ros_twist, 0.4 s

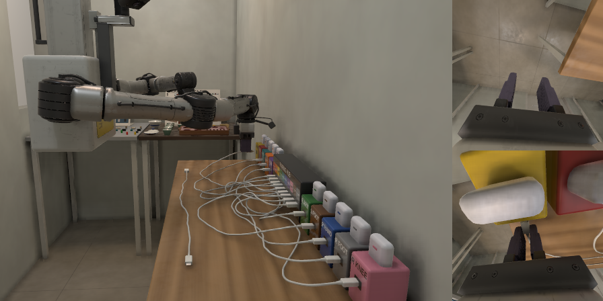R 574 163 55, 0 0 -100, 1 -100 0, 12. L 349 333 138, 5 0 -100, 1 -100 0, 40. Base. Camera 395 -1189 333, 7 98 -21, 100 -8 1

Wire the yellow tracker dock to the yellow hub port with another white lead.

right_twist: {linear: {x: 0.007, y: -0.001, z: -0.002}, angular: {x: 0.00, y: 0.00, z: 0.00}}
right_gripper: {position: 0.000}
left_twist: {linear: {x: 0.000, y: 0.000, z: 0.000}, angular: {x: 0.00, y: 0.00, z: 0.00}}
left_gripper: {position: 0.040}
cmd_vel: {linear: {x: 0.000, y: 0.000}, angular: {z: 0.000}}
